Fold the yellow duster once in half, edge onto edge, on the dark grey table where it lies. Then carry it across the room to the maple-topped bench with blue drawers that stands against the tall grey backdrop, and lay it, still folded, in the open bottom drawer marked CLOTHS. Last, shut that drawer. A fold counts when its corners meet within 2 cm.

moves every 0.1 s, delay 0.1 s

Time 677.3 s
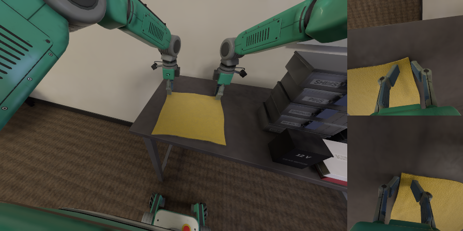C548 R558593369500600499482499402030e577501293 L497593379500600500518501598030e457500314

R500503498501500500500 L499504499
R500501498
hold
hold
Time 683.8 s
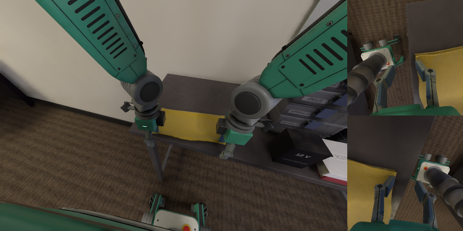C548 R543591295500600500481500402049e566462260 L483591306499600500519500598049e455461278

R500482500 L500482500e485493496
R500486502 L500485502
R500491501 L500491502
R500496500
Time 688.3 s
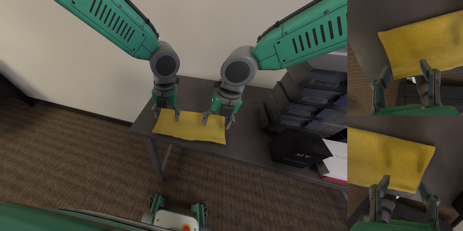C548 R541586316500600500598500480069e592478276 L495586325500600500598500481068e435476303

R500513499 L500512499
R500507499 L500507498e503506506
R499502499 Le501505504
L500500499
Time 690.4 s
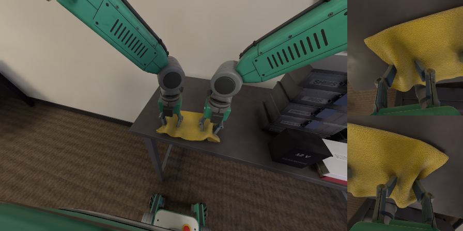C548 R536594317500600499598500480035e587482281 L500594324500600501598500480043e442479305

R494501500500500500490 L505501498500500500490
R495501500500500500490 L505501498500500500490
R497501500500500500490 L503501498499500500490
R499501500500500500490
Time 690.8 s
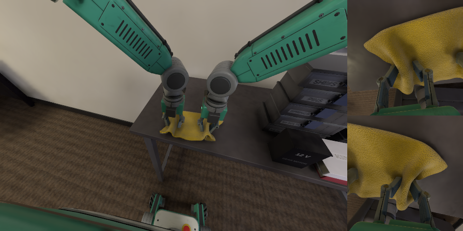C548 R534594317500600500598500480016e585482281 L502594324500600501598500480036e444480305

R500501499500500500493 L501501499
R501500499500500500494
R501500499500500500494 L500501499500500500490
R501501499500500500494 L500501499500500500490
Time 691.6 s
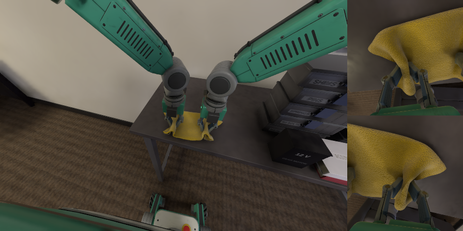C548 R534594317499600500598501480011e585482282 L502594324501600500598499481010e444480305

L498500499500500501495
L498501499500500501495
L498501500500500500495
hold
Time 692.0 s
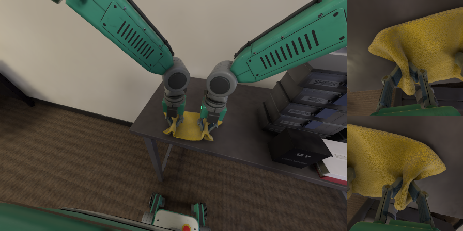C548 R533594317499600500598501480011e585482282 L502594324500600500598500480009e445480305

hold
R501494499 L497494499
R501485499 L497485499
R501471499500500499500 L498471499501500501500
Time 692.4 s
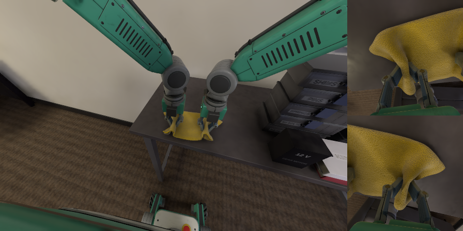C548 R533592317499600500598501480011e585482281 L502593324501600500598499480009e444480305

R502458499e511486485 L498458500e483486490
R503450504e513487485 L498450504e479487491
R502450511500499499500e512491488 L498450510e481490493
R503457517500498499500e507496494 L499456517499499501500e486495496
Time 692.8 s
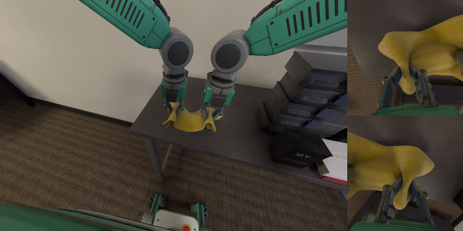C548 R534575319499600500598501480011e589476275 L502575325500600501598500480009e437474301

R503467519e503500499 L500466519499498500500e492499500
R503477516500499499500e501502502 L499477515500498500500e496501501
R503485510 L498486510
R502493504 L498493504
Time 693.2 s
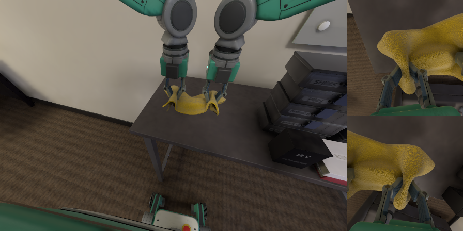C548 R534563326500600500598500482011e591475273 L503563332500600500598500482009e433472299

hold
hold
L498498499
hold
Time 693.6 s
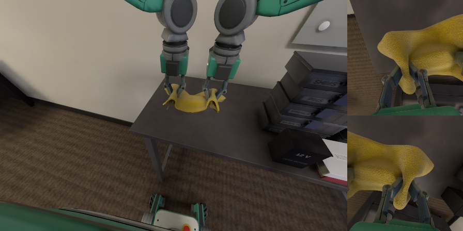C548 R534562327500600500598500482011e591475273 L503562332500600500598500482009e433472299

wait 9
B500501501
B500503507
B499507518
R500498499 B497511531
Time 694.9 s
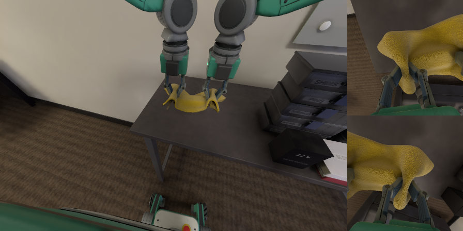C548 R534562327500600500598500482011e591475273 L503562332500600500598500482009e432472299

B496515543
B495519554
B494522563
B493524570
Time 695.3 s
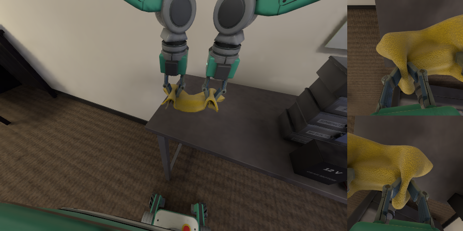C548 R533562327500600500598500482011e589475273 L502562333500600500598500482009e431472299

B493525574
B493526576
B492526576
B492525574
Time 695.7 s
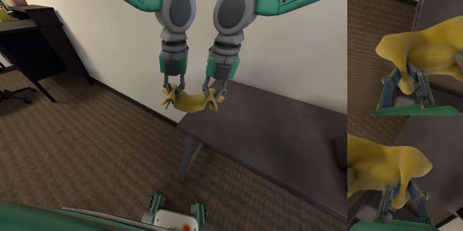C548 R534562327500600500598500482011e591475273 L502562332501600500598499482009e432472299

B493523569
B495520560
B496517551
B497513540
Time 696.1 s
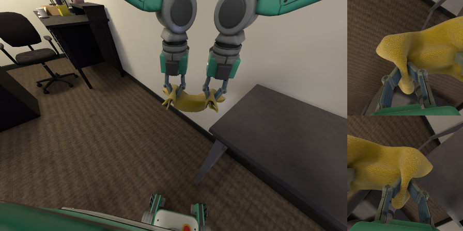C548 R534562327501600500598500481011e592475273 L503562332501600500598499482009e434472299

B497510527
B499505514
B502502506
B507503508
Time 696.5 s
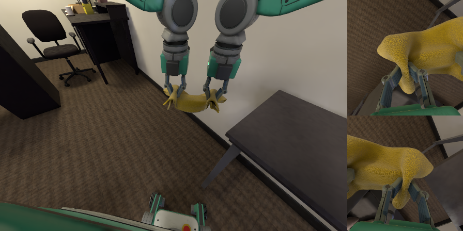C548 R535562327500600500598500481011e593475273 L503562332501600500598499482009e435472299

B514507515
B521511523
B528515530
B534518538
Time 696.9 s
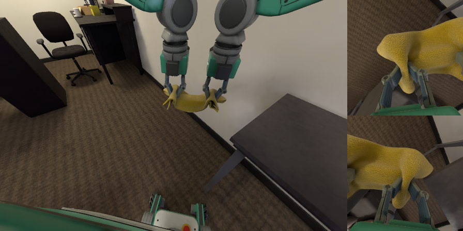C548 R534562327499600500598501482011e590475274 L503562333500600501598500482009e432472299

L494499501 B540521545
B545523551
B550526556
B554528561
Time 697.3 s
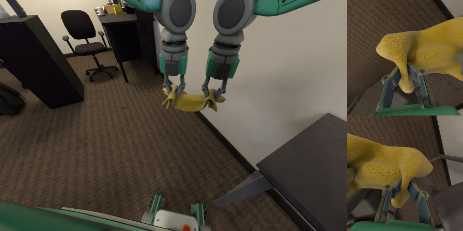C548 R533562327500600500598500482011e590475274 L502562333500600500598500482009e431472299

B557531566
B559532569
B562534572
B563535573
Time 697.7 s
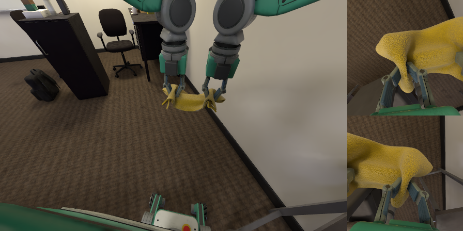C548 R533562327500600500598500482011e589475273 L502562333500600500598500482009e431472299

B564535573
B563535572
B562534572
B560533570
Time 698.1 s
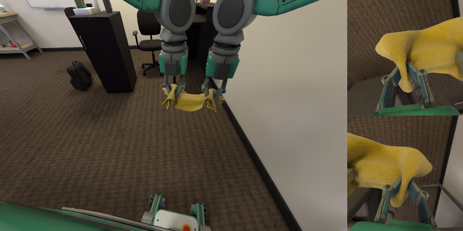C548 R533562327500600500598500482010e590475273 L502562333501600500598500482009e431472299

B558531566
B555530563
B551527558
B546524553
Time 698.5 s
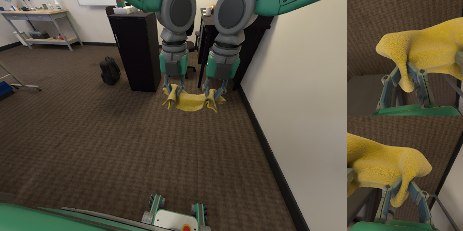C548 R534562327500600500598500481010e591474272 L502562332501600500598500482009e432472298

B541521547
B535519540
B529515533
B522511525
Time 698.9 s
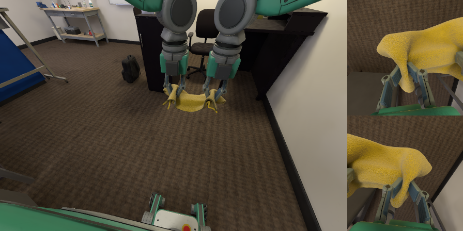C548 R534562327500600500598500481010e591474272 L503562332501600500598499482009e433472298

B516508518
B509504510
hold
B502501501
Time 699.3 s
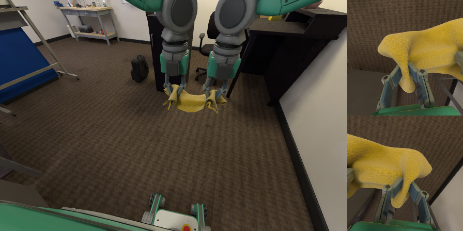C548 R535562327500600500598500481010e592474272 L503562332501600500598499482009e434472298

B506503502
B510504503
B513506504
B517507505
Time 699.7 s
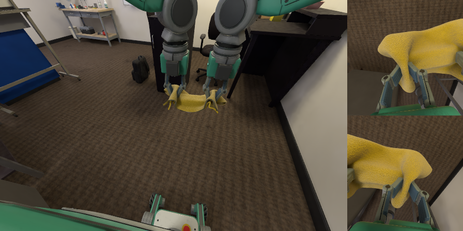C548 R534562327500600500598500481010e591475273 L503562333500600501598500482009e433472299

B520508506
B523509507
B527511508
B531512510
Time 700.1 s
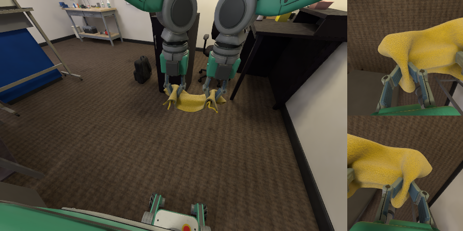C548 R534562327500600500598500481010e591475273 L503562333500600500598500482009e433472299

B533513511
B536514512
B540516512
B542517513
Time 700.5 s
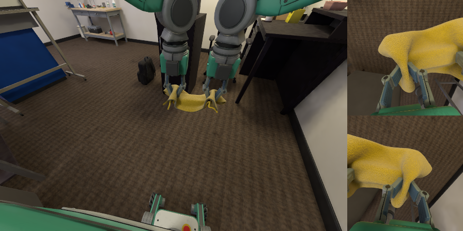C548 R534562327500600500598500481010e591475273 L503562333500600500598500482009e433472299

B545519515
B548520516
B550521516
B552521516
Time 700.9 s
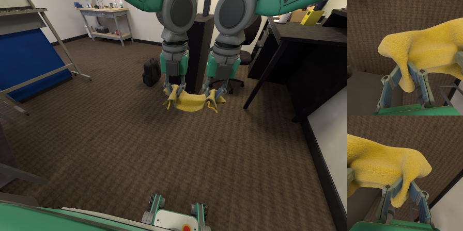C548 R534562327500600500598500481010e591475273 L503562333500600500598500482009e432472299

B555522517
B557523518
B559525519
B562526520
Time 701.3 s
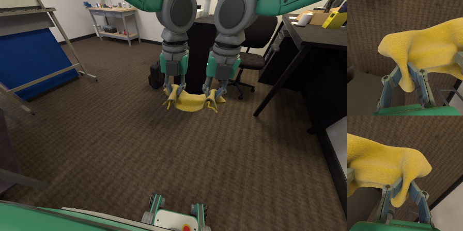C548 R534562327500600500598500481010e591475273 L503562333500600500598500482009e432472299

B563526520
B564526521
B565527521
B567528522
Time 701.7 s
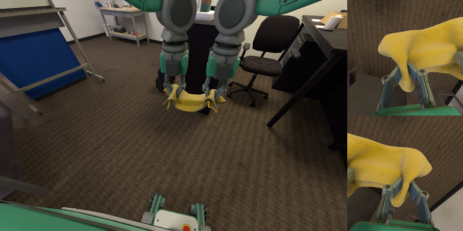C548 R534562327500600500598500481010e591475273 L503562332500600500598500482009e432472299

B568528522
B569529522
B570529522
B570529523
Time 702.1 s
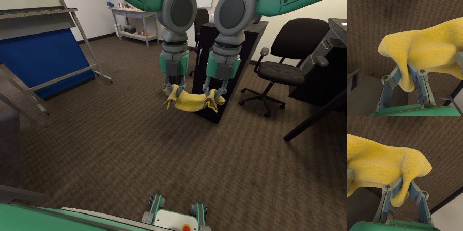C548 R534562327500600500598500481010e591475273 L503562333500600500598500482009e432472299

B570529523
B571530523
B572530523
B571530522
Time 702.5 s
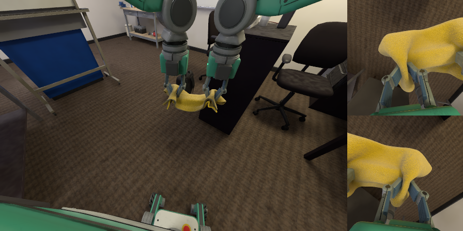C548 R534562327500600500598500481010e591475273 L503562333500600500598500482009e432472299

B571530522
B570529523
B570529523
B569529522
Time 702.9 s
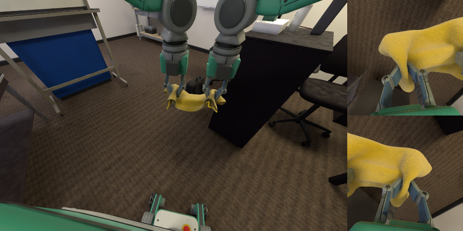C548 R534562327500600500598500481010e591475273 L503562332500600500598500482009e433472299

R501499499 B568528522
B567528522
B566527521
B565527521
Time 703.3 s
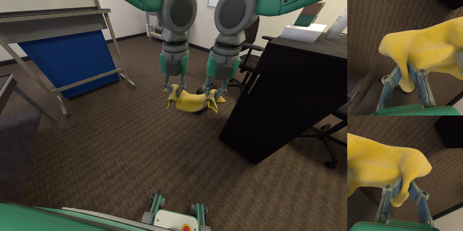C548 R534562327500600500598500481010e591475273 L503562332500600500598500482009e433472298

B563526520
B561526519
B560525519
B557524519
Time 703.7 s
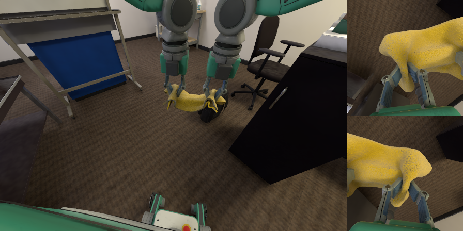C548 R534562327500600500598500481010e591475273 L503562332500600500598500482009e433472299

B555522518
B553521517
B550520516
B548520515
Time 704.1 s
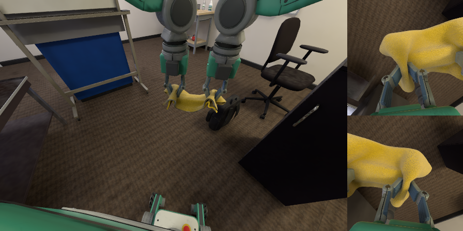C548 R534562327500600500598500481010e591475273 L503562332501600500598500482009e433472298

B545519514
B542518514
B539516513
B537515512
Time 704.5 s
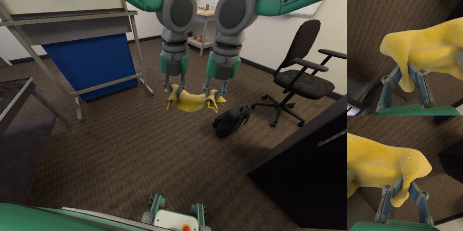C548 R534562327500600500598500481010e591475272 L503562332500600500598500482009e433472298

B534513511
B531512510
B527511508
B524510507
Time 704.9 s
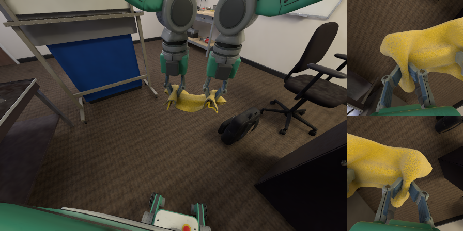C548 R534562327500600500598500481010e591474272 L503562332501600500598499482009e433472298

B520508507
B517507506
B514505504
B510504503
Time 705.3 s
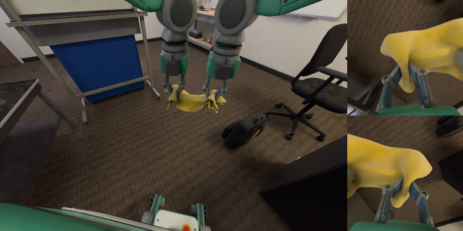C548 R534562327500600500598500481010e591475273 L503562332501600500598499482009e433472298

B506502502
B503501501
B502500501
B504500501
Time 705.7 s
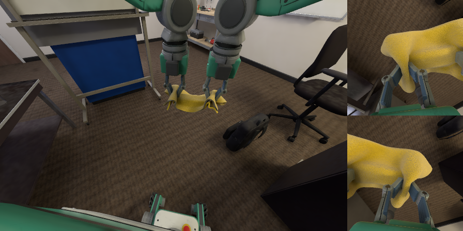C548 R534562327500600500598500481010e592475273 L503562332501600500598499482009e433472298

B507499500
B511498501
B514497502
B518497502
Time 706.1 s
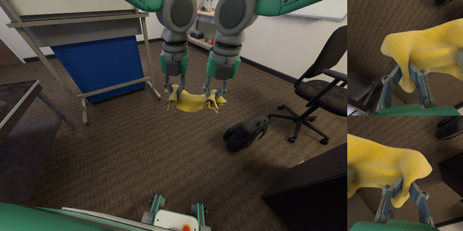C548 R534562327500600500598500481010e592475273 L503562333501600500598500482009e433472299

B521496502
B524495502
B528495503
B532495503
